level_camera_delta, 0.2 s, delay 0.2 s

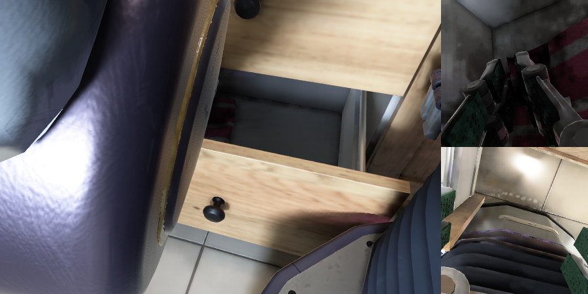R 292 270 247, 0 100 0, 96 0 -29, 112. L -75 472 540, -8 72 69, 95 26 -16, 14. Camera 616, -2 75 66, 100 2 0

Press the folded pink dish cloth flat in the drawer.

R500500500500500500500 L490506503501498504500
